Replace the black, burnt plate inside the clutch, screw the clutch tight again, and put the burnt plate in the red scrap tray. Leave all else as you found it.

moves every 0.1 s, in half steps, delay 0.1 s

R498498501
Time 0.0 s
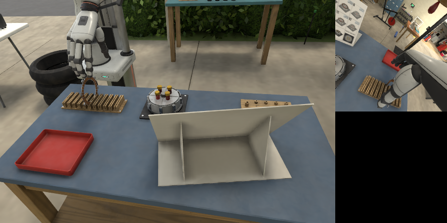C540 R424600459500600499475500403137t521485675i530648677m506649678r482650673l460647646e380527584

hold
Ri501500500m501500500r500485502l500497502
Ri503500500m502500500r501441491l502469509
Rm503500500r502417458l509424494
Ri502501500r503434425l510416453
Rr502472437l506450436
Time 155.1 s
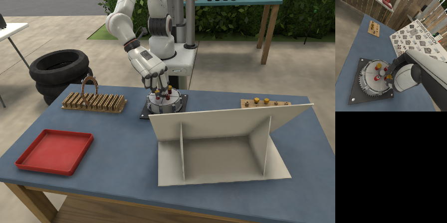C540 R481630447499600498584500446011t522550676i534583678m509582677r486561579l469559572e479518552

R501500498504392499500
R501500498504390499500
R501500498504404499500
R501500498506446500500
hold
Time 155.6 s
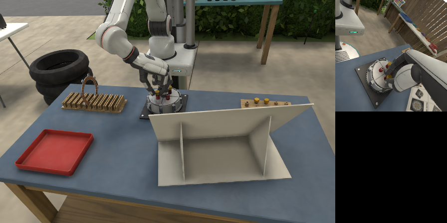C540 R481630447500600497594500535011t523551676i534583678m509583677r486561579l469559572e474528527

hold
R499498502502502501500t498510497
R499498504t499505498i499498499m500498499
Rt500499500i500501500m500501500
Ri500501500
Rt500499500i500502500m500502500
Rt500498500m500502500
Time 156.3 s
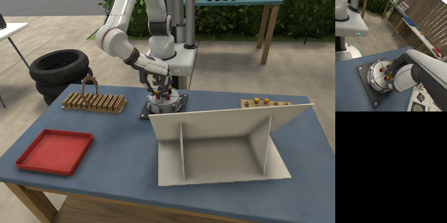C540 R481630447500600500593500536015t523549676i534585678m509584677r486561579l469559572e474530524

hold
R499498502500508500500
R499490504500546500500
R500482506500586500500m500501500r500499502l500499502
R500480506498606501500t499499500i500501500r500497509l501497508
R501486504498606501500r500499507l500499506
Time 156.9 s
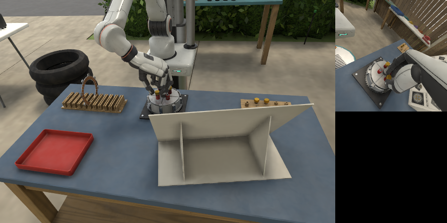C540 R481629447500600501600500504018t523547676i534586678m509586677r486560580l469559573e474526532

R499490504496604501500r500499503l500499503
R499494504496596501500r500500503l500500502
R501496504496582501500
R501498504496564501500r500501504l501500502
R501498504495556503500r500500503l501500502
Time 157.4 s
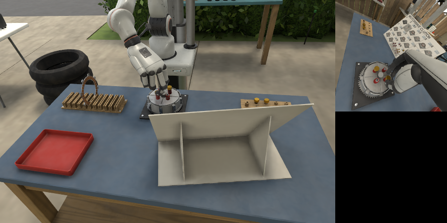C540 R481627447501600502564501423019t522547676i534587678m509587677r486558589l469557580e481517557

R501498502497554503500l501500502
R501498502497548503500r500499502l500500502
R499498502498538501500l500499502
R499498502499532502500r500499502
R500498500499530502500r500499501l501499501
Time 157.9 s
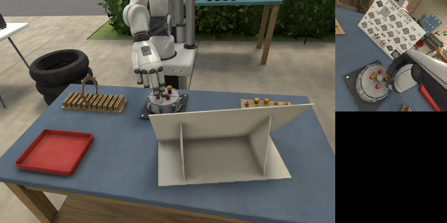C540 R481627448501600500523500403019t522547676i534587678m509587677r486558593l469556583e484515569

R502498501499530502500
R499498502499528502500
R500498500499528502500
R502500501499528502500
R500500500499530502500
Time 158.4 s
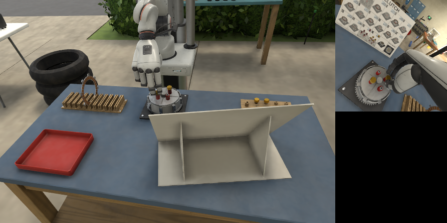C540 R482627448501600500494500400019t522547676i534587678m509587677r486557594l470555584e485515573

R499498502499532502500
R499498502499530502500
R499498502501530502500
R498500499501532502500
R500500500499532502500
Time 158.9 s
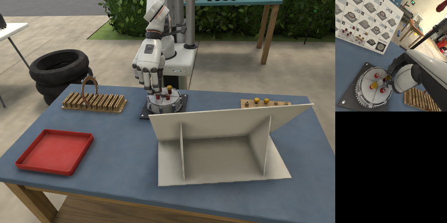C540 R482627448501600499466500406019t522547676i534587678m509587677r486557594l470555584e485515573

R500500500499538502500
R500498500501558502500
R501498498502574501500
R501500498502584501500
R498502499501594502500
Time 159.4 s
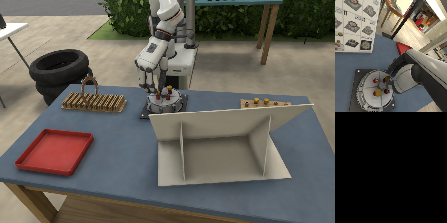C540 R482627447501600499427500432019t522547676i534587678m509587677r486557594l470555584e486516565

R500502500501600502500
R501502498502606501500
R501502498504608499500
R500502500504608499500
R499502502502608499500
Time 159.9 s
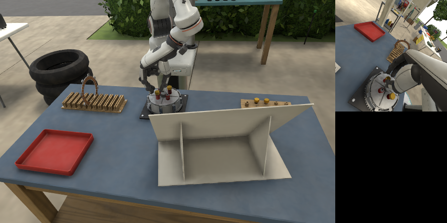C540 R482626447500600498402500520019t522547676i534587678m509587677r486557594l470555584e493522539

R498504501503610497500
R498504501503608497500
R498502501501608496500
R498502501501612496500
R497504503501610496500
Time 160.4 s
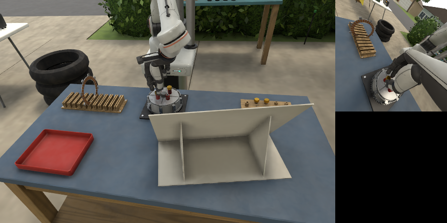C540 R482627446498600499466501594019t522547676i534587678m509587677r486557594l470555584e490535517

R497510503499608496500
R499514504497604495500
R499512504497590495500
R499506502497552495500
hold
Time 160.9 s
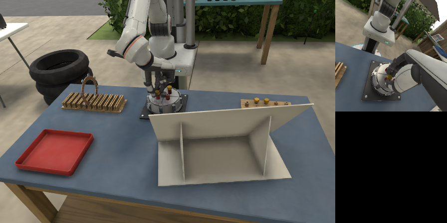C540 R481630447498600501558501582020t522547676i534587678m509587677r486557594l470555584e479537515

hold
hold
hold
hold
hold
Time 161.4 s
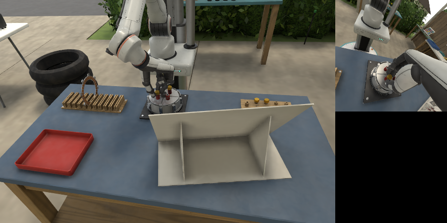C540 R481630446500600500564501577020t522547676i534587678m509587677r486557594l470555584e477536516

R501498504
hold
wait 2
R499500502t500502500i500497500m500497500
Ri500499500m500499500r500500499
Rt500500501i500499500m500499500r499500500
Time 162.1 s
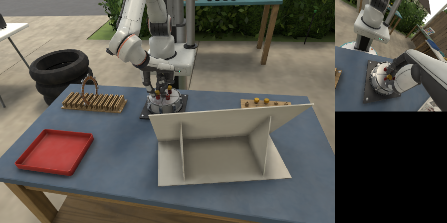C540 R481630447500600499564501577018t522547676i534587678m509586677r486557594l470555584e477536516

Rt500503500i500495500m500496500
Rt500504500i500495500
Rt500502500i500495500m500499500
R499498502t500504499i499499499m500499499r501500500
Rt500509497i499497498m499497498r501501496l500501497
Rt501512496i499496498m499495498r500500496l501501496
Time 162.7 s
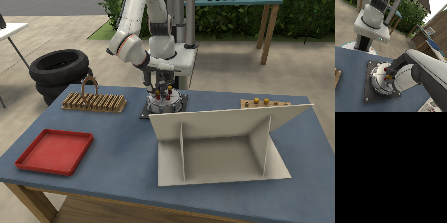C540 R481630447500600499564500577014t522548677i534582678m509584678r486557594l470555584e477536516

R501498502500494500500t501509497m500496498r500500496l501501496
R501498502500456500500m500496499r500500496l501501496
R501498502500416500500t500510497i499495498r500500496
R502498501500398500500t501512497m500496499r500501496l500501497
R501498502502392501500t500513496i498494498m500495498r500501496l500501497
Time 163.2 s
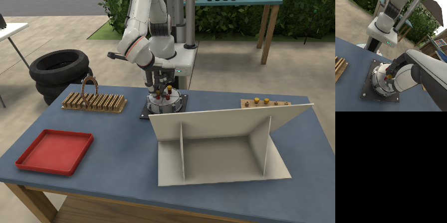C540 R482630447501600499536501593012t522550676i534582678m509582677r486557587l470557578e481537514

R501498502501392502500r500501496l500501497
R501498502501392504500r499501496l500501497
R501498504501390504500l500501497
R501498504501390502500r499502498l500501498
R499498504499390502500
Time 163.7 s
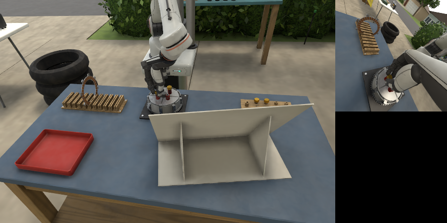C540 R482631447501600499439501579011t522550676i533582678m509582677r486559581l469559573e492532521

R499498504499390502500
R496498505499390502500r500502499
R496498505500392500500
R497498503498392499500
R497498503498398499500
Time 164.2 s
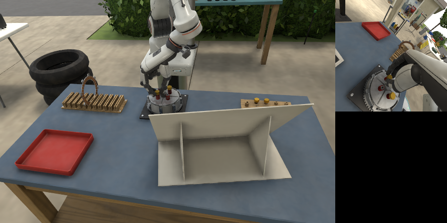C540 R482630447501600501401501488011t522550676i533582677m509582677r486561579l469559572e492520545

R496498505498406499500
R497498503496416499500
R497498503496424499500
R497498503498440499500
R497498503499460498500
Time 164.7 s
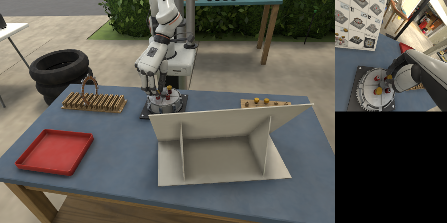C540 R482630448500600501443501418011t522550676i533582677m509581677r486561579l469559572e486515567

R497498503499470498500
R497500503499470498500
R498500501498470499500
R498498501498470499500
R498498501499470498500t499513496i499494498
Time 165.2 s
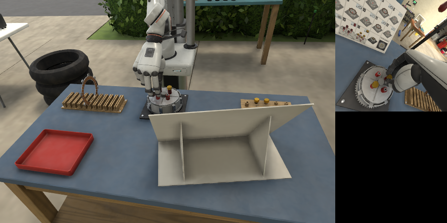C540 R482630448500600500473500404011t522550676i533582678m509582677r486561579l469559572e485515571

R498500501499472498500
R498500501499472498500
R498498501501472498500
R498498501501472498500
R498500501500472500500
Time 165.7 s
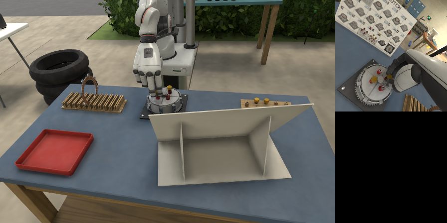C540 R481630448500600500499500400011t522550676i533582678m509582677r486561579l469559572e485515571

R498500501498472499500
R498498501499474498500
R498498499501474498500
R498498499501466498500
R498498499501454498500
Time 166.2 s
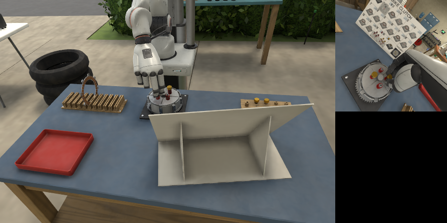C540 R481630448499600500525500403011t522550676i533582678m509582677r486561579l469559572e484515567

R498498499499448498500
R498498499501448498500
R498498499501438498500
R500498500501422498500
R501498498503408497500
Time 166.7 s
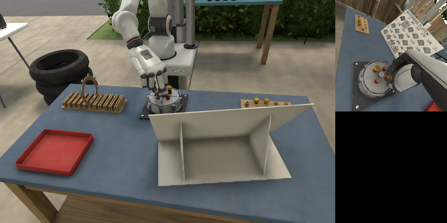C540 R481630447499600499568500427011t522550676i533582678m509582677r486561579l469559572e480517556

R501498498503396497500
R501498498502394499500
R501498498502390499500
R501498498504406499500
R501498498506446500500
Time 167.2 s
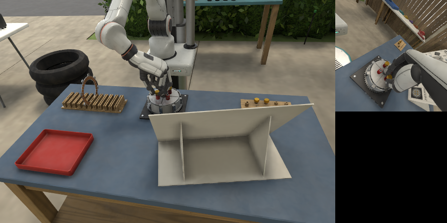C540 R481630447500600497599501513011t521550676i533582677m509582677r486561579l469559572e474526531

hold
Rt498512497
R502498501502500501500
hold
Rt499508497i499496499m500497498
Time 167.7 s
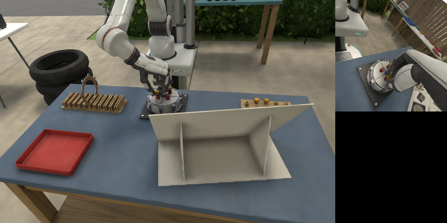C540 R481630447500600500593500536011t521550676i534582678m509582677r486561579l469559572e474530524

R499498502t500502500i500499500m500499500
R499498504t500499500i500501500m500501500
Rt500499500i500501500m500501500
Rt500499500i500502500m500502500
Rt500498500i500502500m500502500
Rm500502500
hold
R499496502500514500500
R499488504500554500500m500501500r500497504l501498505
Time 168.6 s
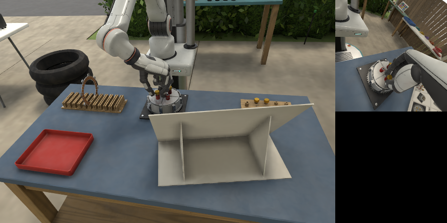C540 R481630447500600500593500536018t521546677i534586678m509586678r486561579l469559572e474530524

R499480504498592499500i500501500r500498505l500498504
R498480506498610501500m500501500r500497509l501497508
R500486506498606501500r500499506l501499505
R501492504496600501500r500500505l500500504
R501496504496596501500r500500503l500500502
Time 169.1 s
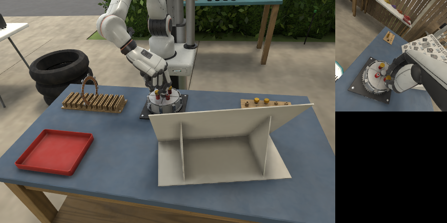C540 R481627447500600502592501462019t521546677i534587678m509587678r486558589l469556580e476520544

R501496504496580501500r500500503l500500502
R501496502496564501500r500500503l501500502
R501498502495554503500r500499502l501500502
R501498502497552503500
R501498502497546503500l501499501
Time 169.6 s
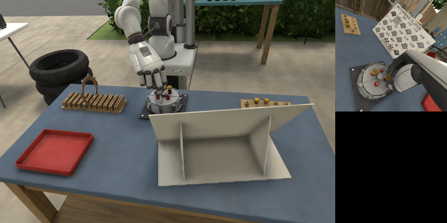C540 R481627448501600501545500411019t522546677i534587678m509587678r486558593l470556584e483516564

R501498502498536501500
R501498502499532502500
R500498500499530502500
R500498500499530502500
R499498502499528502500
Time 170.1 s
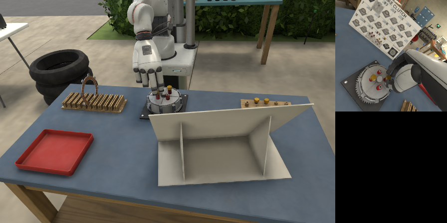C540 R482627448501600500510500401019t522546677i534587678m509587678r486557594l470555585e485515571

R499498502499528502500
R502500501499530502500
R500500500499530502500
R500498500499530502500
R499498502499532502500
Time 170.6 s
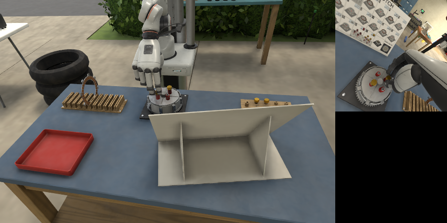C540 R482627448501600500482500402019t522546677i534587678m509587678r486557594l470555585e485515573

R499498502501532502500
R498500499501530502500
R498500499501532502500
R500500500501542502500
R500498500499562502500
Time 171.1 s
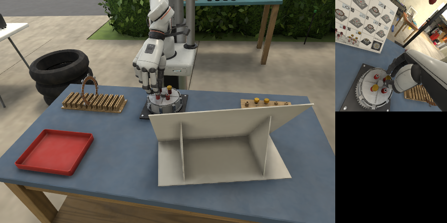C540 R482627448501600500454500411019t522546677i534587678m509587678r486557594l470555585e485515571

R500500500499576502500
R501500498501588502500
R501500498502596501500
R501502498502600501500
R500502500504604501500
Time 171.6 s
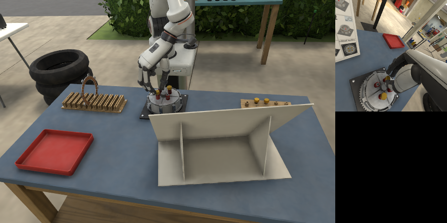C540 R482626447501600498406500466019t522546677i534587678m509587678r486557594l470555585e489517555

R500502500504610501500
R498502499504608499500
R498504499505608497500
R499504502503612497500
R499502502502610499500
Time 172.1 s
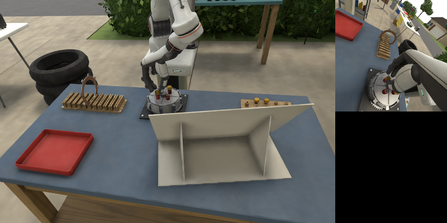C540 R482626447499600498421501561019t522546677i534587678m509587678r486557594l470555585e494528527

R498500501501608496500
R497504503501608496500
R497506503501608496500
R497510503499606496500
R497512503497602495500
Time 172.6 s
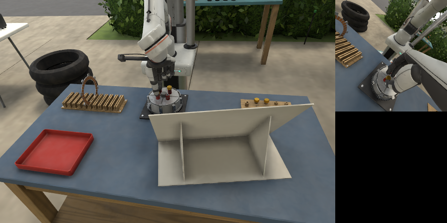C540 R481628447498600500512500599019t522546677i534587678m509587678r486557594l470555585e485538513

R499510504497582495500
R499504502497542495500
hold
hold
hold
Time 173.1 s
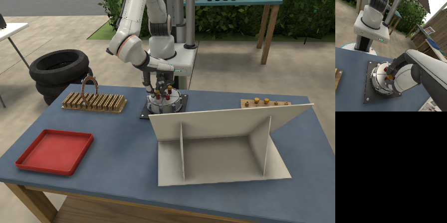C540 R481630447499600500564500577020t522546677i534587678m509587678r486557594l470555585e477536516

R501498502t500501500
Rt500505499i500498500m500499500r500500499l500500499
R501500502t500503500m500498500r500500501l500501500
Rt500504500i500495500m500496500r500500501
Rt500499500i500495500m500496500l500500501
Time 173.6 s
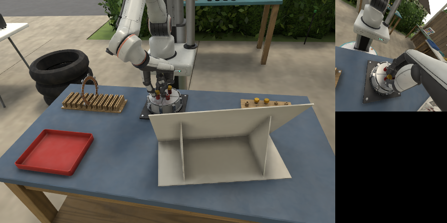C540 R481630447500600499564500577016t522549677i534585678m509585678r486557594l470556584e477536516

R501498502500492500500i499500500m500496500
R499498502500456500500t500502499i499499499m501500500
R499498502500418500500t500509498i499496499m500499499r500501498l501500498
R502498501500396500500t501513497i499493498m500497498r500500496l501500496
R501498502501390502500t501515496i499492498m499494498r500500496
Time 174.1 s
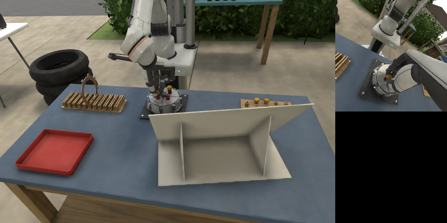C540 R482630447501600499528501596013t522549676i533583678m509583678r486557593l470556584e481537514

R501498502501388502500r500500496l501501496
R501498502501388502500m500495498r500500496l501501496
R501498504501392502500r500500496
R499498504499392504500r500501496l500501497
R499498504499390502500r500501496l500501497
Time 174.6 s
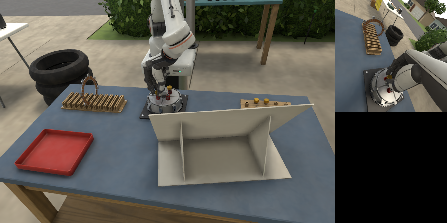C540 R482630447501600500432501573011t522550677i534582678m509582677r486557586l470557578e492532521

R499498504499388502500
R497498503499390502500r499501496l500501497
R497498503498390501500
R497498503498392499500
R497498503498400499500r500502499l500501499
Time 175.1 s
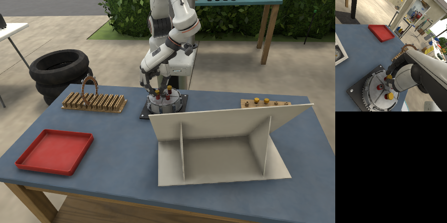C540 R482630447501600500402501478011t522550677i534582678m509582677r486558581l469559573e492519546

R497500503498406499500
R497500503498418499500
R497500503498422499500r499502499
R497500503497442497500
R497500503497460497500
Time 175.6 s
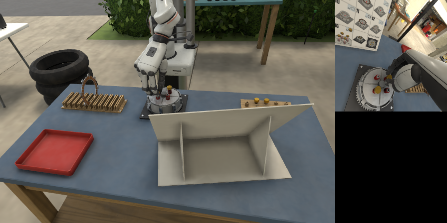C540 R482630448500600501448501415011t522550677i534582678m509582677r486561580l469560572e486515567

R498500501498470499500
R499500502498472499500
R499500502499470498500
R498500501499470498500
R498500501501472498500
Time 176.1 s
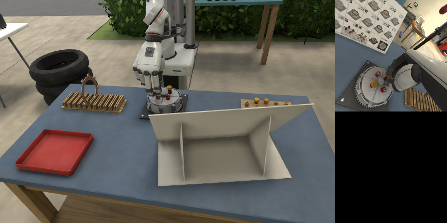C540 R482630448500600500476500403011t522550676i534582678m509582677r485561580l469560572e485515571

R499500502501472498500
R499500502501472498500
R499500502498472499500
R499500502498472499500
R499500502501472498500
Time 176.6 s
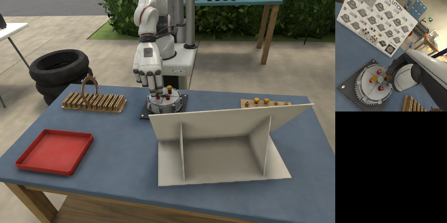C540 R481630448499600499502499400011t522551676i534583678m509582677r485561580l469560572e485515571

R500500500501472498500
R500500500501472498500
R500500500501472498500
R500500500501466498500
R500500500501454498500
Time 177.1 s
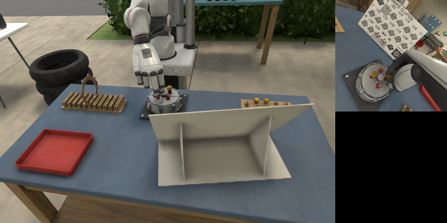C540 R481630448500600500529500404011t521550676i534582678m509582677r485561580l469560572e484515567

R500498500499448498500
R500500500501448498500
R500500500501436498500
R500498500501418498500
R500498500501404498500
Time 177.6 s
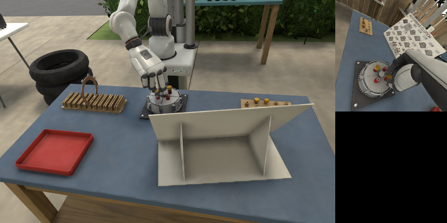C540 R481630447500600499580499440011t521550677i534582678m509582677r485561580l469560572e478518551

R500500500502398499500
R501500498504392499500
R501498498504392499500
R502500501504408501500
R502500501504452501500
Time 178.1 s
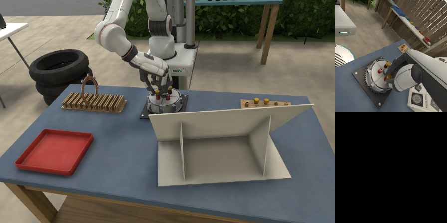C540 R481630447501600498597500524011t522550677i534582678m509582677r485561580l469560572e474527530

R500498500504484501500
R499500502
hold
Rt499508498i499496499m500498499
R499498504t500501500i500499500m500499500
Rt500499500i500501500m500501500
